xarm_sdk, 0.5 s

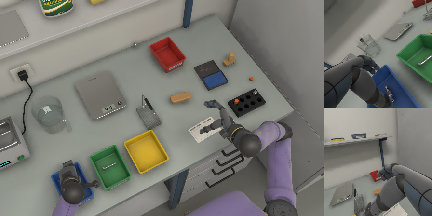R 482 -200 308, 58 52 -63, 72 -68 11, 83, tips 17 -11 104, 26 92 107, 7 92 107. L 579 291 96, 8 0 -100, -100 1 -8, 74, tips 17 5 105, 26 -85 106, 7 -85 106. Camera 78 245 1393, 41 -26 -87, -48 -87 4
right.set_servo_cartesian([482.0, -200.0, 308.2, 170.3, -50.3, 54.3])
right.set_gripper_position(850)
right.move_thumb(16.7, -10.8, 104.2)
right.move_index(26.3, 91.8, 106.6)
right.move_middle(7.2, 91.8, 106.6)
left.set_servo_cartesian([579.2, 290.7, 95.6, -175.7, 0.0, -90.3])
left.set_gripper_position(758)
left.move_thumb(16.7, 4.5, 105.5)
left.move_index(26.3, -84.7, 106.4)
left.move_middle(7.2, -84.7, 106.4)

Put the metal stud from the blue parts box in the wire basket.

right.set_servo_cartesian([482.6, -200.0, 307.7, 170.3, -50.2, 54.3])
left.set_servo_cartesian([571.6, 310.7, 46.7, -180.4, 0.1, -89.9])
left.move_thumb(16.8, 4.5, 105.5)
left.move_index(26.3, -84.9, 106.4)
left.move_middle(7.2, -84.9, 106.4)
